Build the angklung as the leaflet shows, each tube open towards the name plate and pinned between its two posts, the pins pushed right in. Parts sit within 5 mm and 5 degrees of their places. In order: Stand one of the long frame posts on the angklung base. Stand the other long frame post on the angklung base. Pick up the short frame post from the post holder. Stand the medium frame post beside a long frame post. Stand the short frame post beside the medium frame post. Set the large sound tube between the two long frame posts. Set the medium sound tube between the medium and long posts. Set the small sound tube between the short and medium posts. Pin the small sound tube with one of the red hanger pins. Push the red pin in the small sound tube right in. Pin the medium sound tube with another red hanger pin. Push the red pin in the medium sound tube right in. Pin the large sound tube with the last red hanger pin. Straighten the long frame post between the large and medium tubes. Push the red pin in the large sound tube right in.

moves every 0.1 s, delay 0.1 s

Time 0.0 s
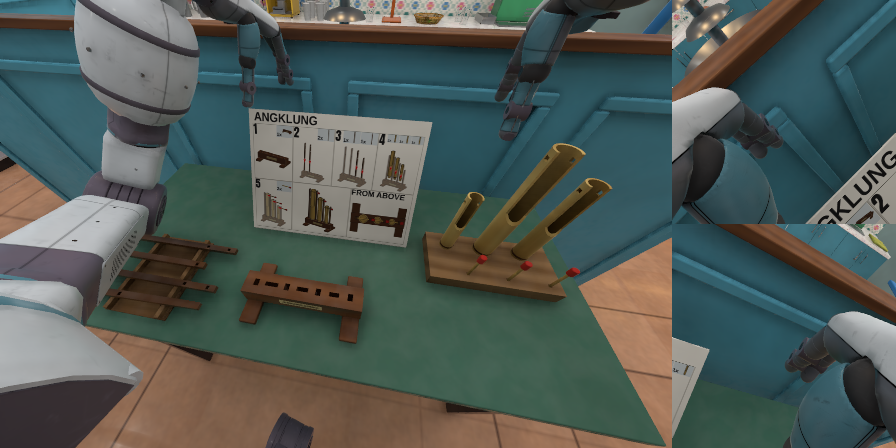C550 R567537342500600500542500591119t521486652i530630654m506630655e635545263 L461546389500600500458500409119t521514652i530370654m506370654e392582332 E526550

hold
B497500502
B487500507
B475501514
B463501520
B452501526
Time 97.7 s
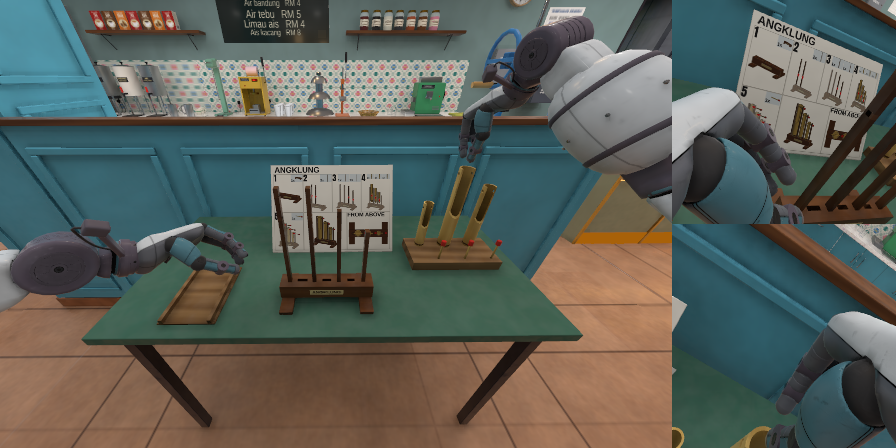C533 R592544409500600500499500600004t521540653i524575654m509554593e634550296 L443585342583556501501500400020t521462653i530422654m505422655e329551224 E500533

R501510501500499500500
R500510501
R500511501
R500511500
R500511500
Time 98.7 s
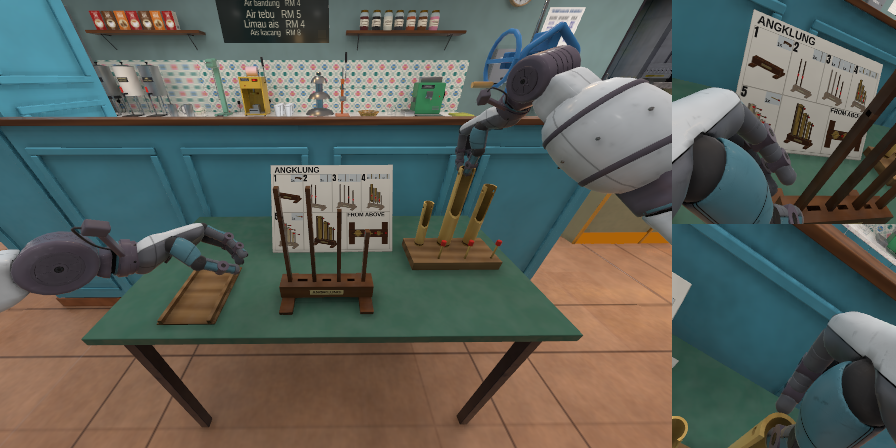C533 R592554410500600500498500600004t521540653i524575654m509554593e636556294 L443585342583556501501500400020t521462653i530422654m505422655e329551224 E500533

R500500500
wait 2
Rt500503500i500499500
Rt500506500i500497500
hold
Rt500505500i500496500
Rt500505500i500496500
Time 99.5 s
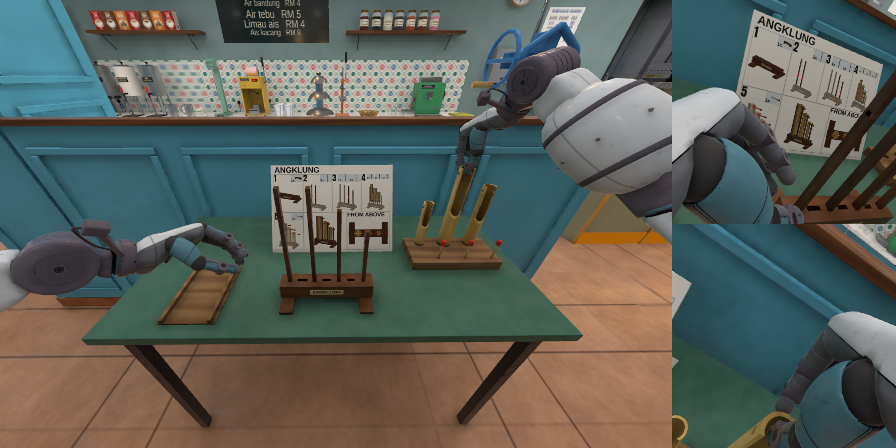C533 R592554410500600500498500600000t521545653i524573655m509554592e636556294 L443585342583556501501500400020t521462653i530422654m505422655e329551224 E500533

hold
hold
Rt501505498i501495498m500500499
Rt501513495i502487495m500500496
Rt502520492i503481492
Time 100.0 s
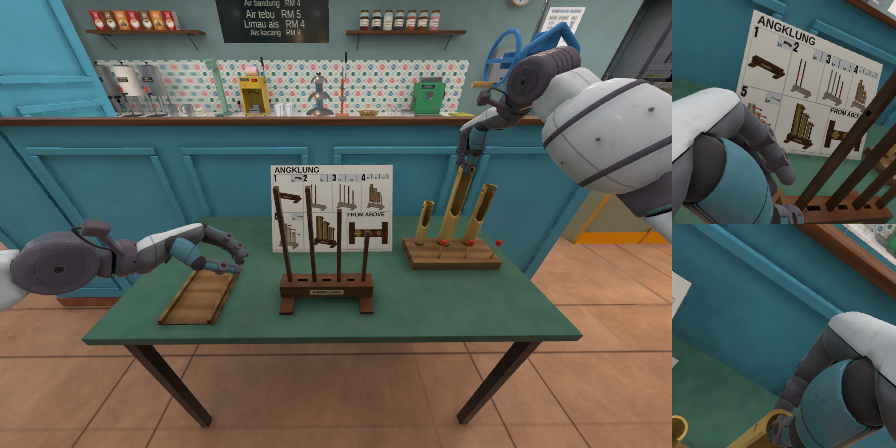C533 R592554410500600500498500600000t521548654i524571655m509554592e636556294 L443585342583556501501500400020t521462653i530422654m505422655e329551224 E500533

Rt502520492i503481492m500500496
Ri503481492m500500496
Rt503520492i504480492m500500496
Rm500500496
Rm500500496
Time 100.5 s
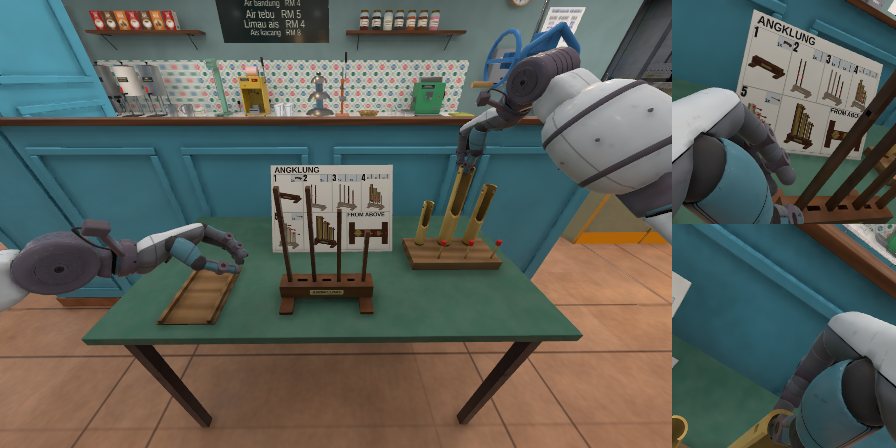C533 R592554410500600500498500600000t521550653i525569654m509555586e636556293 L443585342583556501501500400020t521462653i530422654m505422655e329551224 E500533

Rt502520492m500500496
R500498499m500500496
R500496499e501495500
R500493500m500501498
R500491500
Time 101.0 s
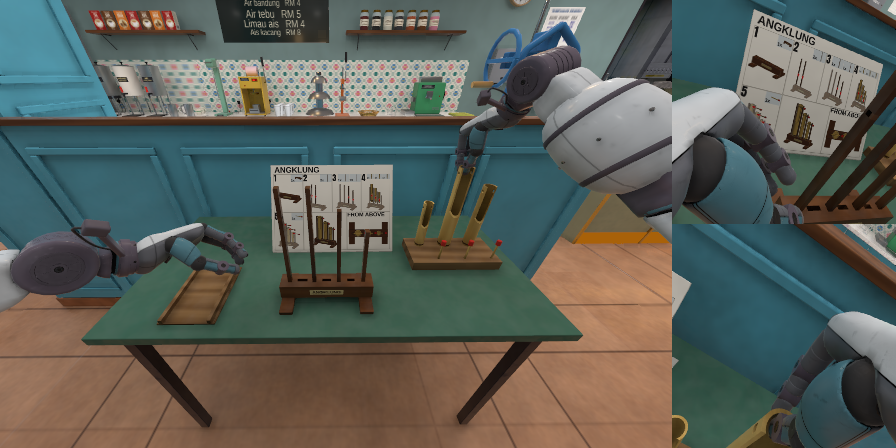C533 R592554409500600500498500600000t522550653i527569654m509555580e636555293 L443585342583556501501500400020t521462653i530422654m505422655e329551224 E500533

R499490500
R499488500
R499486499
R500484497
R500482495
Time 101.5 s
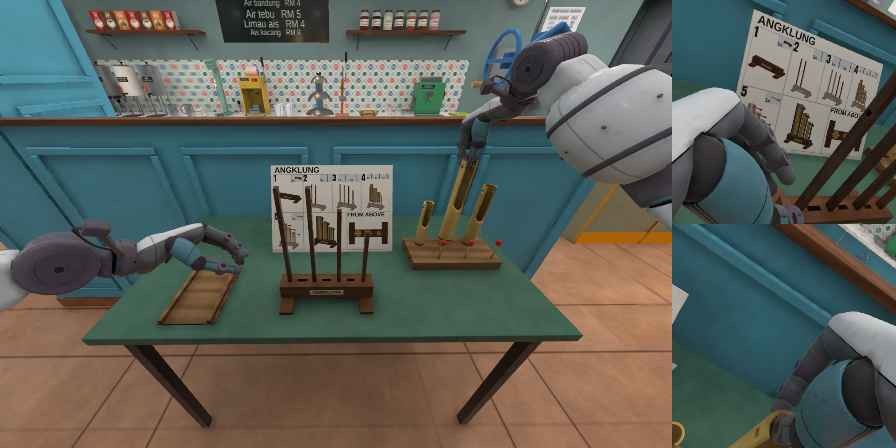C533 R592548410500600500498500600000t521550652i527568654m509556579e635552295 L443585342583556501501500400020t521462653i530422654m505422655e329551224 E500533

R500478493
R500474491t504520492
R500473490
R500475490e501486500
R500479493
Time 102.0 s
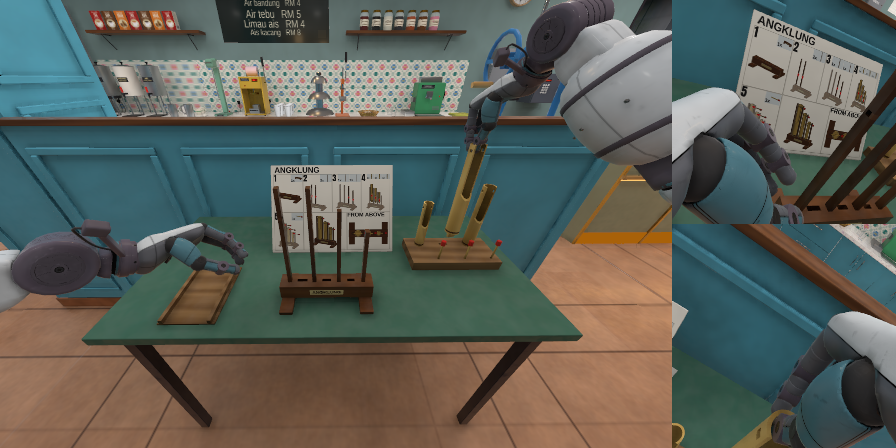C533 R592535405499600500498500600000t521550652i527568654m509556579e635546296 L443585342583556501501500400020t521462653i530422654m505422655e329551224 E500533

R501485495499500500500
R500491497
Rt505520492
hold
hold
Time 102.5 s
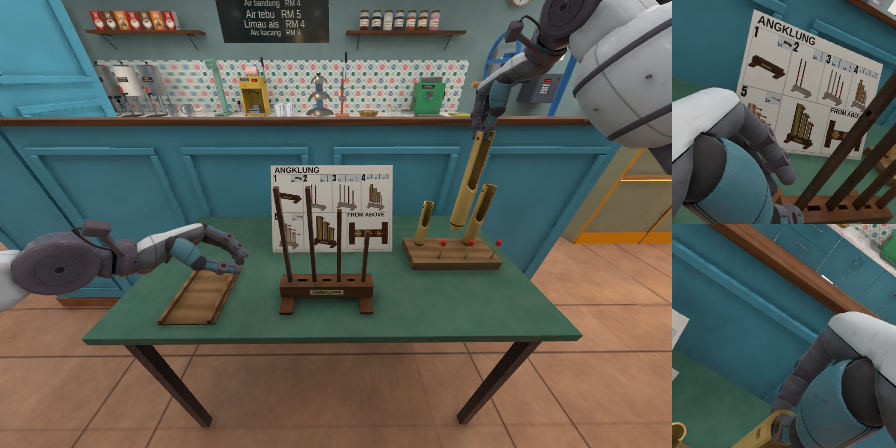C533 R592529403499600500498500600000t521550652i527568654m509556579e635543296 L443585342583556501501500400020t521462653i530422654m505422655e329551224 E500533

R498499497500501500500
R495499493501503500500t505517493i501483493
R491499487501505500500t505516494i500484494
R488499482501507499500t505515494i500485494
R486499477501510499500t505515495i501486495
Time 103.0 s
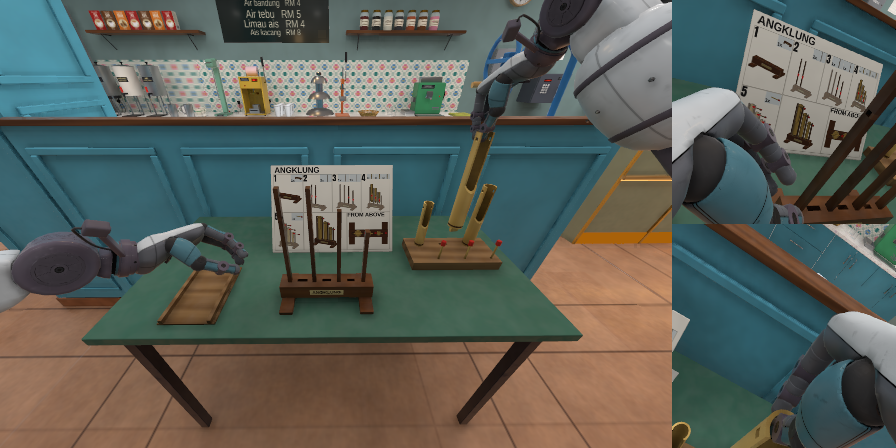C533 R590529400499600501502499600000t522550652i526569654m509556579e636544295 L443585342583556501501500400020t521462653i530422654m505422655e329551224 E500533

R483499474501511500500i502487495
R480499475501510500500t505514495
R477499478500508500500e500497500
R469500484500506500500i502488495e499487502
R462501489i502488496e495483506
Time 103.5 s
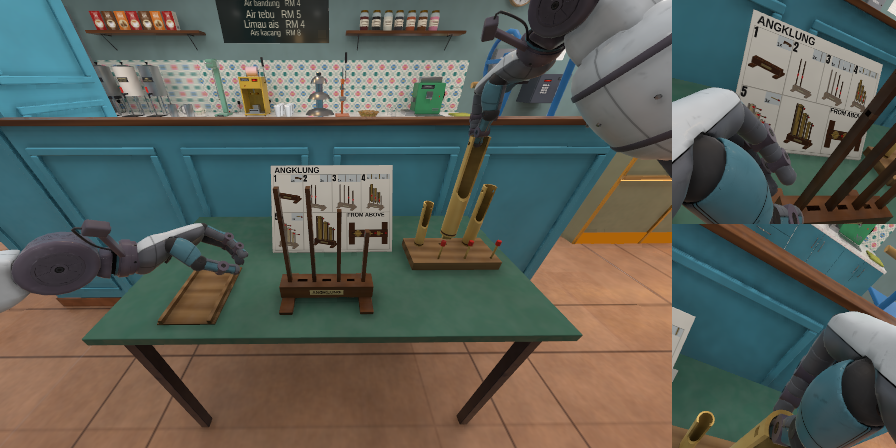C533 R581529387500600504520496598000t522549653i525569654m509556579e638545293 L443585343583556501501500400020t521462653i530422654m505422655e329551224 E500533

R458503492499501500500e491482509
R456503494e488483511
R456504494e487481511
R455504494e486484512
R455503495e483480513
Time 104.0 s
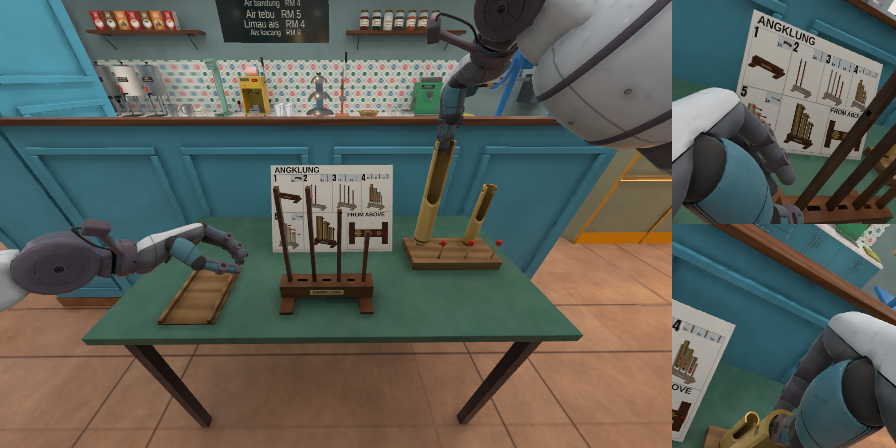C533 R558531383501600503523496597000t522550653i525569654m509556579e633535298 L443585342583556501501500400020t521462653i530422654m505422655e329551224 E500533

R455504496e480484515
R455504497e478482515
R455507497e478482514
R454505497e476485515
R453506496e473480515
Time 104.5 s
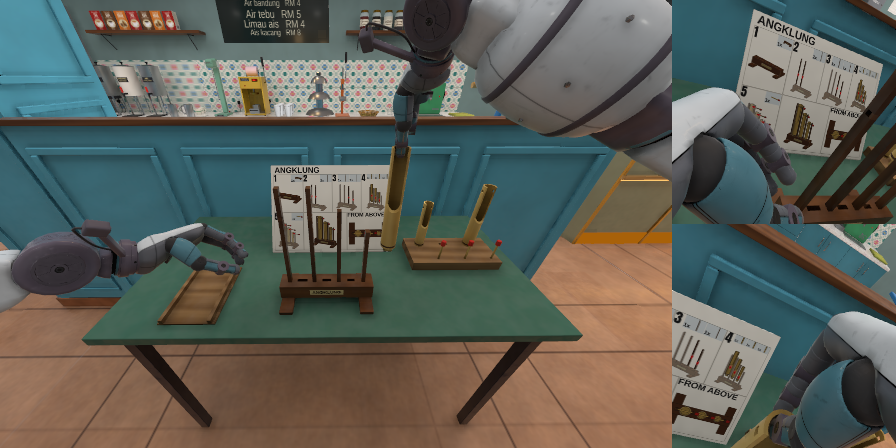C533 R534533380501600503523497597000t522550653i525569654m509556579e622526305 L443585343583556501501500400020t521462653i530422654m505422655e329551224 E500533

R453506498e471483516
R454505499e468490517
R455507500e466495517
R455506500e468482512
R455505498e469481510
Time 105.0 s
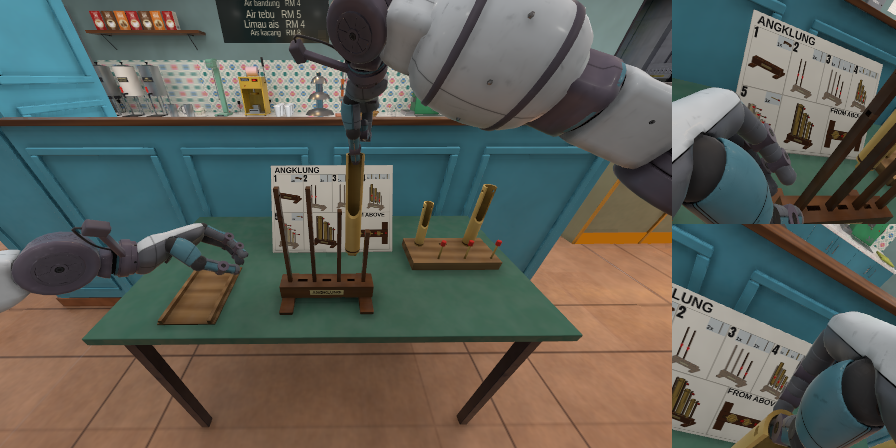C533 R508537379501600503523497597000t522550653i525569654m509556579e605519314 L443585343583556501501500400020t521462653i530422654m505422655e329551224 E500533

R455503496e465489512
R458504495e465495512
R463504495e471496509
R470504492e477491505
R477503490e484482500
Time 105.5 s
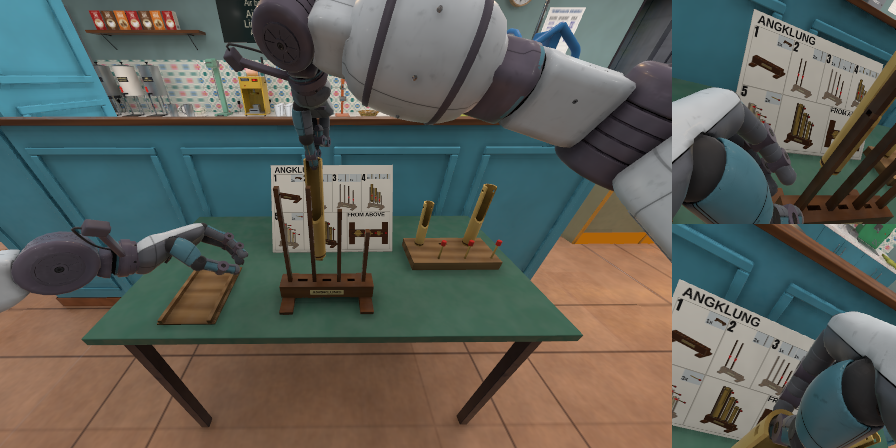C533 R485539377501600503523497597000t522550653i525569654m509556579e588512320 L443585342583556501501500400020t521462653i530422654m505422655e329551224 E500533

R484501489e490486499
R488500490
R493500494
R496500497
hold
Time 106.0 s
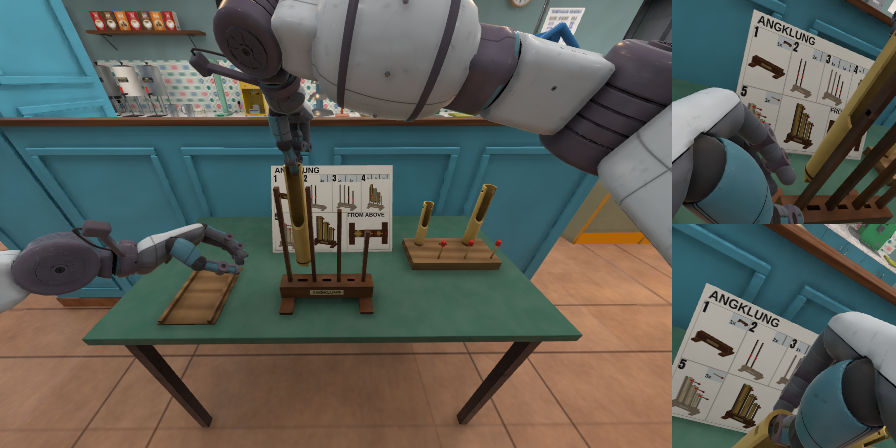C533 R477541372501600503523497597000t522550653i525569654m509556579e581508320 L443585343583556501501500400020t521462653i530422654m505422655e329551224 E500533

Rt505513495
hold
hold
R500500499500499500500
R500500497500498500500
